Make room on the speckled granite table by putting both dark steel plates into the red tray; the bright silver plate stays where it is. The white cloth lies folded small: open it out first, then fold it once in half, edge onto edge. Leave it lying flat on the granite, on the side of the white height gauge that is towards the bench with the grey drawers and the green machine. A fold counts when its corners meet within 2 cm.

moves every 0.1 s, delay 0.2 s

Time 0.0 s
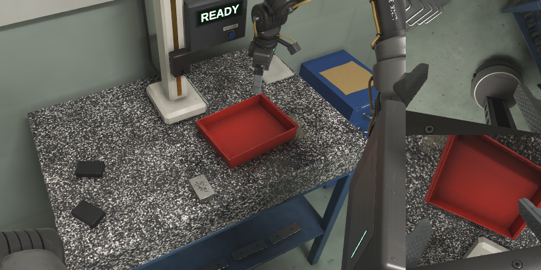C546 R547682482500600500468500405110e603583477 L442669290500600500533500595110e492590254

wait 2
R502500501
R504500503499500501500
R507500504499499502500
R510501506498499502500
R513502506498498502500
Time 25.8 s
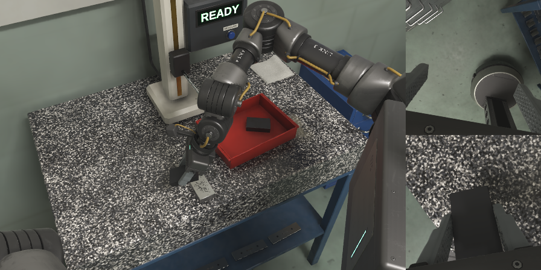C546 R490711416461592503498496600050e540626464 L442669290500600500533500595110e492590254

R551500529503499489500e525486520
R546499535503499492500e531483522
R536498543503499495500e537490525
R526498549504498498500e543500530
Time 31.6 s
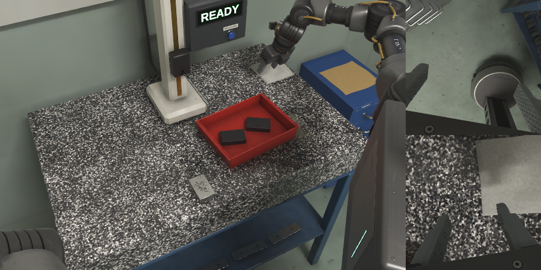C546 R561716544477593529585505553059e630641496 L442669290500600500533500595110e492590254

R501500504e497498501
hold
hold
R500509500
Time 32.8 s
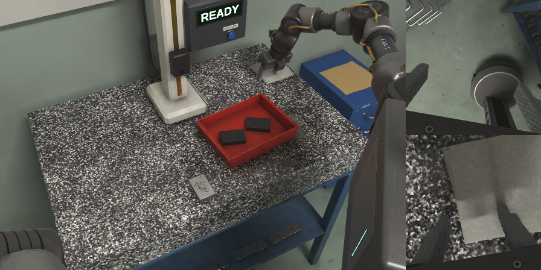C546 R564729551483594530590502544059e622643497 L442669290500600500533500595110e492590254

R500501500
hold
hold
hold
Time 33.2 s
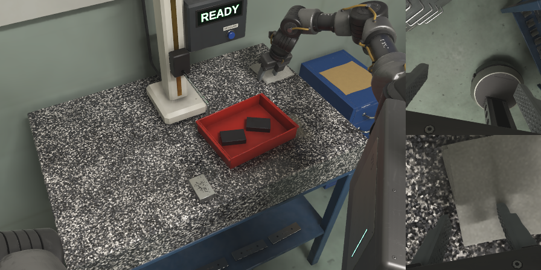C546 R564731551483594530590502544059e621643497 L442669290500600500533500595110e492590254

R500501500
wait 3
R502501501500500500489
R505501502500500500478
R506500503
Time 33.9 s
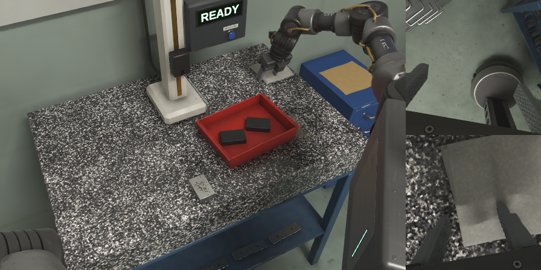C546 R564731551483594530590502544059e621643497 L442669290500600500533500595110e492590254

R505500503500500500490
R505501503500500500490
R506501502500500500490
R506500502500500500490
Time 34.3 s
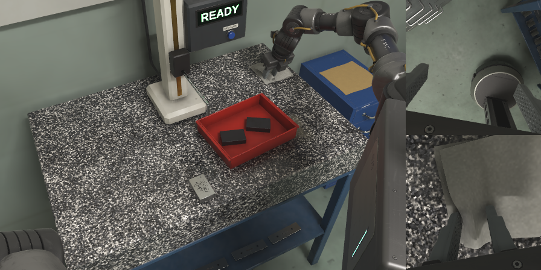C546 R566731552484594530590502544027e623643497 L442669290500600500533500595110e492590254

R505500503
R503501502500500500497
R502500501500500500492
R501498500500500500493
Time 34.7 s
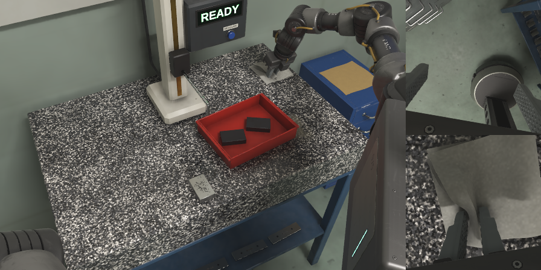C546 R568731553483594530590502544014e624643497 L442669290500600500533500595110e492590254

R500496500500500500495
hold
R500497500
R500494500
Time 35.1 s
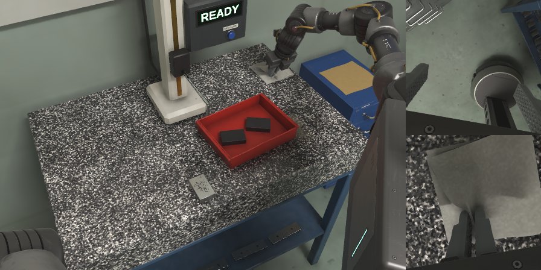C546 R568730553484594530590502544006e624643497 L442669290500600500533500595110e492590254

R500489500
R500484500
R500481499
R499482499
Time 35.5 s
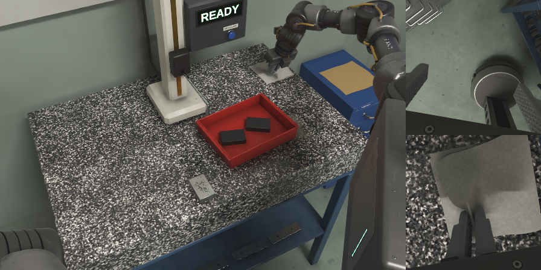C546 R568727553484594530590502544006e625642496 L442669290500600500533500595110e492590254

R500485500
R500491500
hold
hold
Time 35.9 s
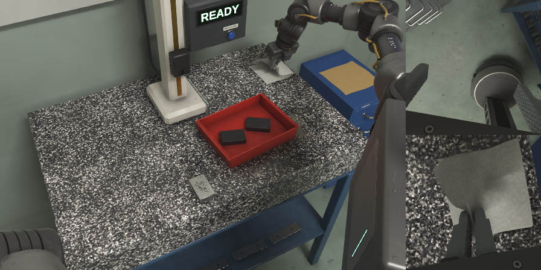C546 R568720553483594530590502544006e627641496 L442669290500600500533500595110e492590254

hold
hold
hold
R501493496499499504500
R501486491497498509500
